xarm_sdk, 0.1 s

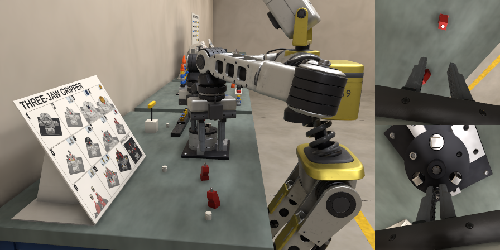R 363 18 950, 0 0 -100, -95 32 0, 9. L 296 300 980, 0 0 -100, -95 -30 0, 36. Base. Camera 242 1135 1257, 13 -96 -26, -99 -13 0
right.set_servo_cartesian([363.0, 18.2, 949.6, -179.8, 0.0, -108.9])
right.set_gripper_position(68)
left.set_servo_cartesian([295.6, 300.1, 979.8, 179.9, -0.2, -72.5])
left.set_gripper_position(278)
base.move(0.0, 0.0, 0.0)

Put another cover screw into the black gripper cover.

right.set_servo_cartesian([361.7, 18.8, 947.3, -179.8, -0.1, -108.9])
right.set_gripper_position(2)
